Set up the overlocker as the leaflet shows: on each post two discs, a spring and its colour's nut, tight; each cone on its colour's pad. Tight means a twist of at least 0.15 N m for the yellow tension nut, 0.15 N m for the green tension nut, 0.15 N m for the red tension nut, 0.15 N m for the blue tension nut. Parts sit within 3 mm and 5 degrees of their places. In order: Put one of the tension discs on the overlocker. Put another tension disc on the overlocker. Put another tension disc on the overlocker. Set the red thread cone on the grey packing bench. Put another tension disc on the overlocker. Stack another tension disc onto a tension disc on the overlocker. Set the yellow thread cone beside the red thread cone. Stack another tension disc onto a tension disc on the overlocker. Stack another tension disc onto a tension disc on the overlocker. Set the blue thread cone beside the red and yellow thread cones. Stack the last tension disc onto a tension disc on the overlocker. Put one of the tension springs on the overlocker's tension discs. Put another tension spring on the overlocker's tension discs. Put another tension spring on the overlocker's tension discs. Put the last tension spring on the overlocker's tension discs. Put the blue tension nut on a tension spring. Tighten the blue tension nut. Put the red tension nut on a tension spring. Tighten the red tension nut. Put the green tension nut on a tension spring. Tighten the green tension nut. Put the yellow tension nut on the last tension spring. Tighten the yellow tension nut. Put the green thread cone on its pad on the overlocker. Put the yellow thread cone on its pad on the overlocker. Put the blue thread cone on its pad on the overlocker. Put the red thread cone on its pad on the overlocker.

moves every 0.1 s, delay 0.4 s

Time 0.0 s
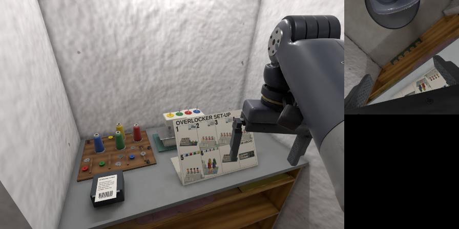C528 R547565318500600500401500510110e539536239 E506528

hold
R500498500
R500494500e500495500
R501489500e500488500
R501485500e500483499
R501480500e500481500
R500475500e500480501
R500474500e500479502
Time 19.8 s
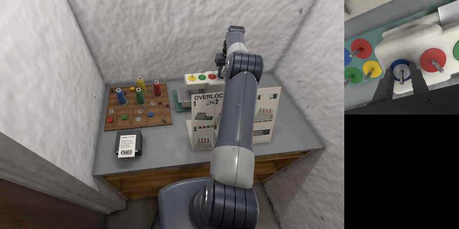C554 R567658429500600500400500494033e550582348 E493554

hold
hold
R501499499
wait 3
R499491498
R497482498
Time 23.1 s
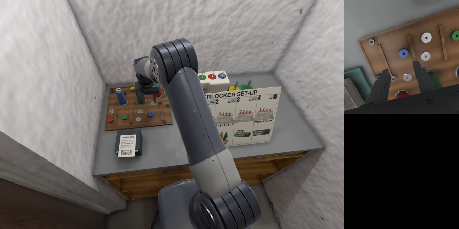C554 R466674391500600500401500488042e498565331 E493554

R494520498
R499509499
R501502499
hold
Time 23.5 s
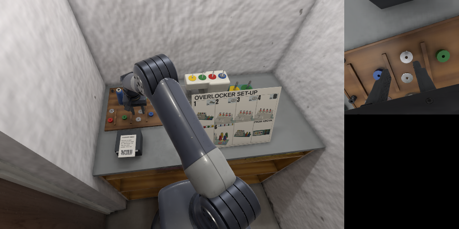C554 R451690386501600499401501488042e487577333 E493554

hold
hold
hold
hold
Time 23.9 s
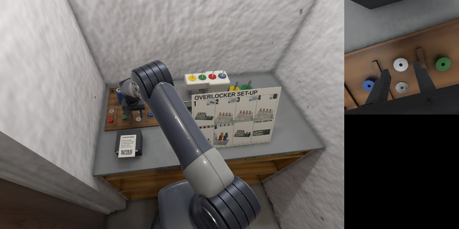C554 R449696385500600500401500487042e485581334 E493554

R502498499
hold
R502499500
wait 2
R501505499
R501511500501499501500
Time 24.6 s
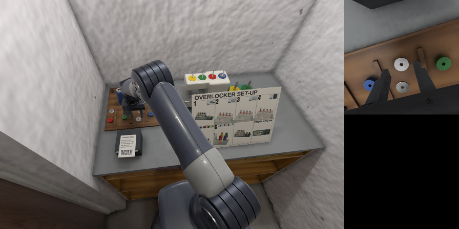C554 R449696385500600500401500488042e486580334 E493554

R502514500
R502513499500500500500
R501510499
R501506499
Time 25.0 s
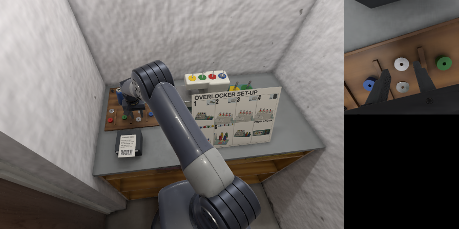C554 R450697386500600500401500488042e485581334 E493554

hold
R501500500
R501500500500500500460
R501500500500500500460
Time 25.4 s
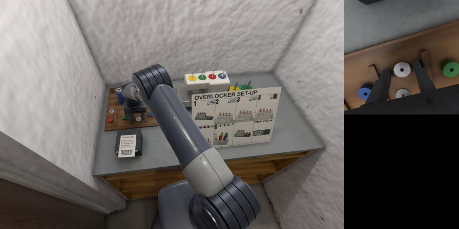C554 R450703386500600500401500487042e485585335 E493554

R501500500500500500463
R502500499
hold
hold
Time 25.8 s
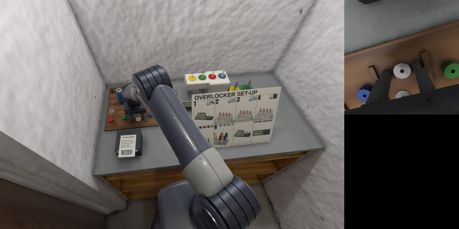C554 R450703386500600500401500487037e485586336 E493554

R501492499
R503482499
R510470503
R520463507
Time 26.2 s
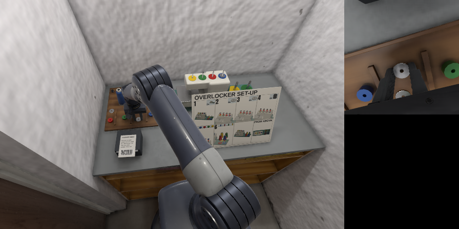C554 R450703386500600500401500487027e485586336 E493554

R530462511
R538463514500501500500
R542466515
R543468515500501500500
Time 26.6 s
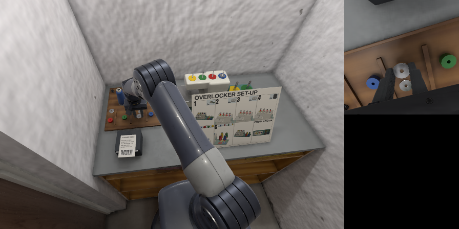C554 R454692387500600500401500487027e489577334 E493554

R545469515
R545469516500501499500
R546470517500501499500
R545472517500501500500
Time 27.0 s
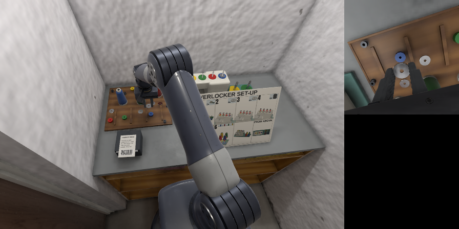C554 R469679393500600500401500488027e497569334 E493554

R545473517500501500500
R545472517
R547474517500501500500
R548476517
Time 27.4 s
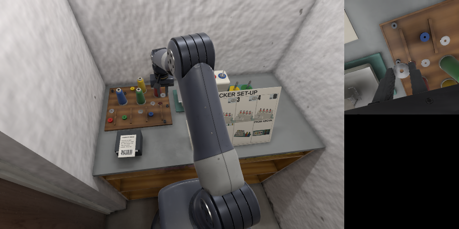C554 R488666401500600500401500489027e509561334 E493554

R549477518500501499500
R549478518500501499500
R548479519500501500500
R546480520500501500500
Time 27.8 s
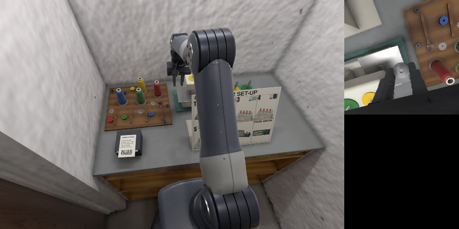C554 R508654409499600500400499491027e520558334 E493554

R546484519
R547490518501501500500
R545499517501502500500
R539508515
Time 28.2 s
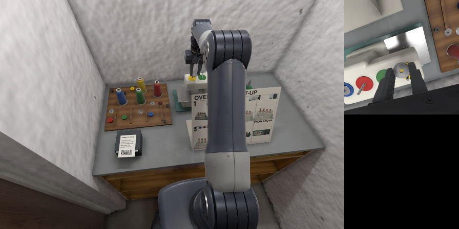C554 R529645418499600499400499492027e530560337 E493554

R524515510
R509516503
R502509500
hold
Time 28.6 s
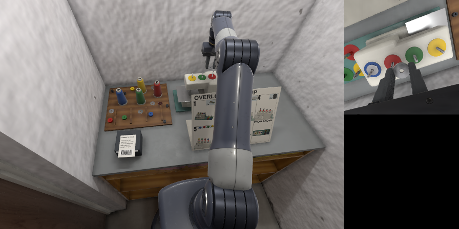C554 R549642426499600500400499494027e540569342 E493554

hold
hold
hold
R499499499
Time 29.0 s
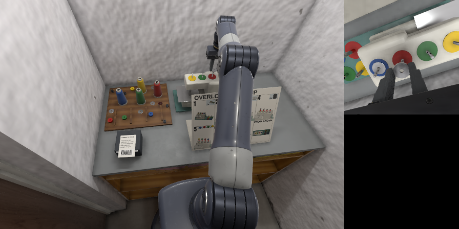C554 R554648428500600500400500494027e543575345 E493554

R498499499
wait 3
R500500498
R500501498
R499502498
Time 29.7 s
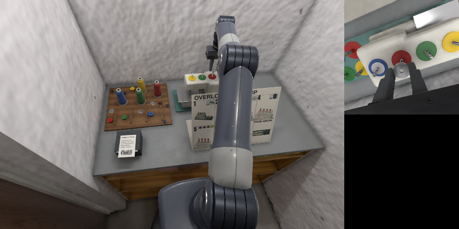C554 R553648428500600500400500494027e543575345 E493554

R499503498
R500502498
R500501498
R500501499
R501501499
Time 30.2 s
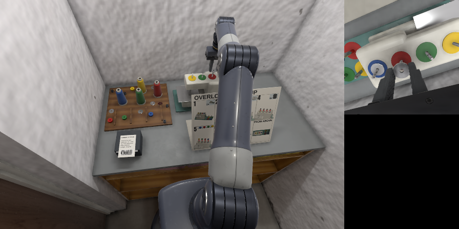C554 R553649428500600500400500494027e543574345 E493554

hold
R500501500
hold
R499500499
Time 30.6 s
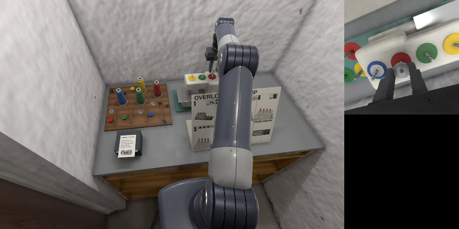C554 R553650428500600500400500494027e543574345 E493554

R499500498
R500502499
R500505499
R500506499
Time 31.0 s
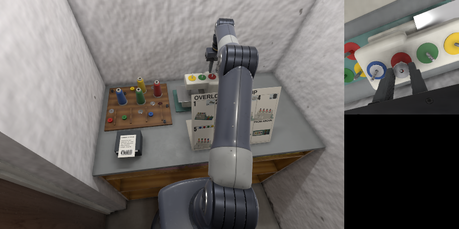C554 R553650428500600500400500494027e543575346 E493554

R500504499
R500504499
R500504499
R500505499
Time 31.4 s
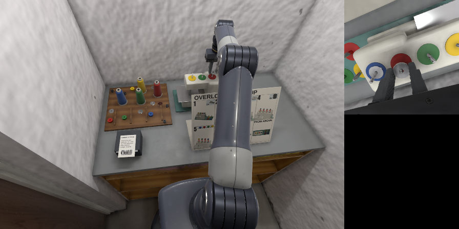C554 R553652428500600500400500494027e543575346 E493554

R500505499
R500505498
R499505499
R499505499
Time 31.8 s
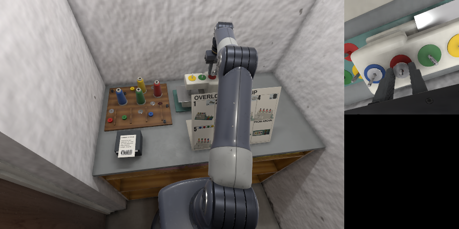C554 R553654428500600500400500494027e543576346 E493554

R499505499
R499505499
R499504499
hold
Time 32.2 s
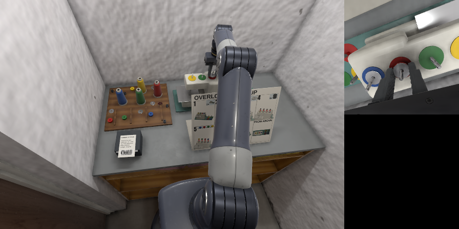C554 R553657428500600500400500494027e543577346 E493554

hold
R500499499
hold
hold
hold
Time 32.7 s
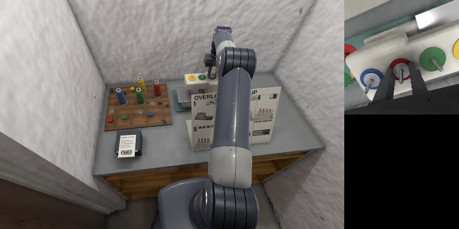C554 R553658428500600500400500494027e543577347 E493554

R500499499500500500515
hold
hold
hold
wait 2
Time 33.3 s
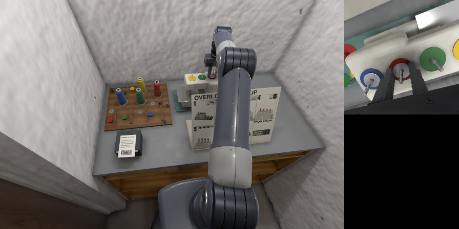C554 R553658428500600500400500494032e543577347 E493554

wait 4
R500491498
R498481497500499500500
R491471495500494500500
R483466494500489500500
R477472493500486500500
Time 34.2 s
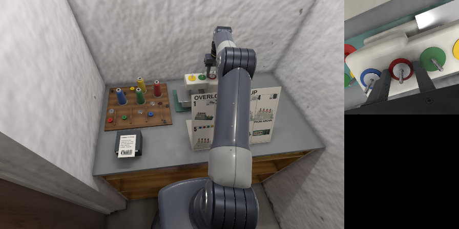C554 R553658428500600500400500494042e543577347 E493554

R473483492500483500500
R470491491500482500500
R469495490500482500500
R468499490500482500500
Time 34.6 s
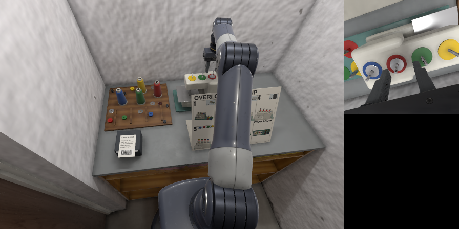C554 R548646426500600500402500483042e540569343 E493554

R468502490500482500500
R469505490500482500500
R470506490500482500500
R469507490500482500500
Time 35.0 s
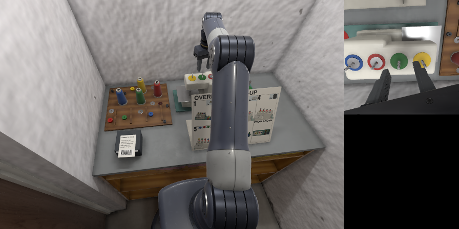C554 R536642423500600500408500460042e535565340 E493554

R470508490500482501500
R470509490500481501500
R471510490500482500500
R471510490500482500500
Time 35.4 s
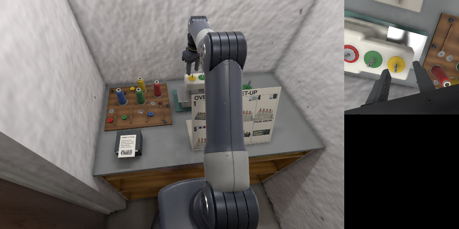C554 R522644419500600500423500436042e528561338 E493554

R472511490500482500500
R472511490500482500500
R472512491500482500500
R473512492500482501500
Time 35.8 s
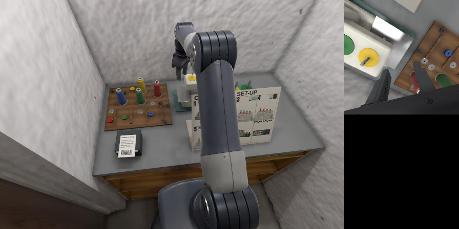C554 R509649415500600500444500417042e522561336 E493554

R472513492500482501500
R472514492500482500500
R472515492500482500500
R473516492500482500500
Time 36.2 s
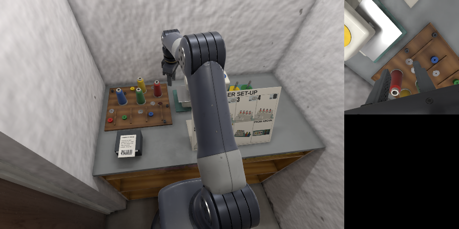C554 R496654411500600500469500405042e515561336 E493554

R474516493500482500500
R474516493500482501500
R475517492500482501500
R475518492500482500500
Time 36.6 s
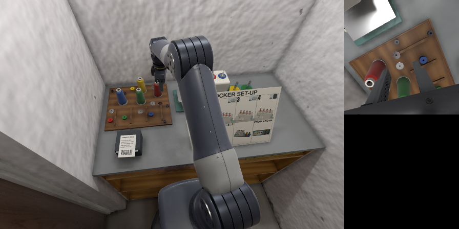C554 R483661408500600500497500400042e509565336 E493554

R476519493501482500500
R476519493501482500500
R477519493500482500500
R478521493500482501500
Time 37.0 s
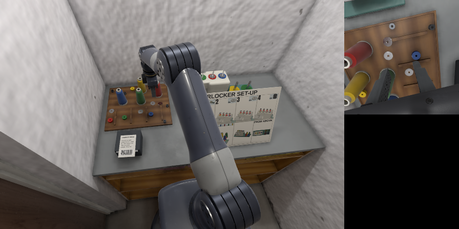C554 R472668405500600499525499403042e502569337 E493554

R480524493500483501500
R481528493500484500500
R482531494500487500500
R489527496500492501500
